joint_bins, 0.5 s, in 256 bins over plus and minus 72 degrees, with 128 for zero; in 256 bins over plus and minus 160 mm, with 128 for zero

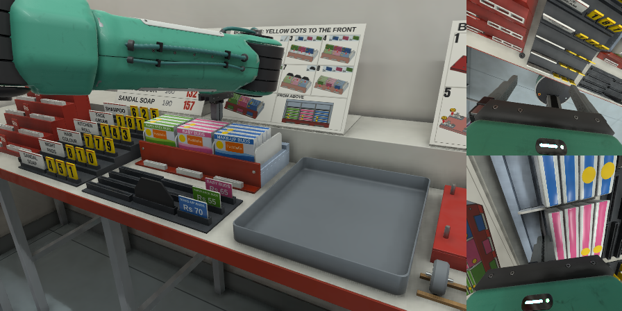R joints 77 33 -78 68 -98 94 -42, 712 -249 931, -9 2 -100, -97 23 9, 3. L joints 76 46 -57 107 87 -115 58, 557 249 1102, 0 0 -100, 0 -100 0, 110. Torso joints 657. Base. Camera -194 -627 1226, 87 32 -38, 33 -94 -5

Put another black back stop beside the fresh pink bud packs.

129 128 128 128 128 129 128 41 128 128 128 128 128 128 128 255 128 128 128 128
